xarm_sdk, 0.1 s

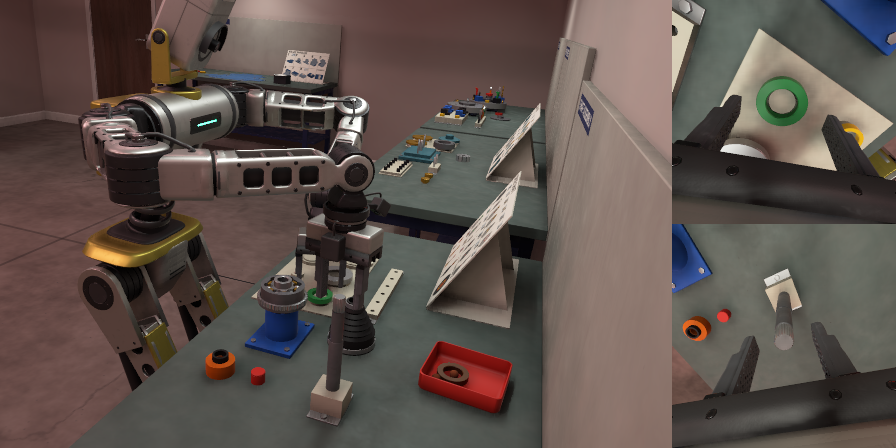R 518 -266 218, 0 0 -100, 98 -18 0, 56. L 367 63 60, 0 0 -100, -94 -34 0, 85. Base. Camera 745 -1009 632, -29 89 -35, 94 33 7
right.set_servo_cartesian([518.2, -266.1, 217.6, 179.9, -0.2, 79.9])
right.set_gripper_position(432)
left.set_servo_cartesian([367.2, 62.8, 60.1, -179.9, -0.2, -70.2])
left.set_gripper_position(661)
base.move(0.0, 0.0, 0.0)

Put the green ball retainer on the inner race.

left.set_servo_cartesian([369.2, 63.0, 52.1, -179.9, -0.2, -70.2])
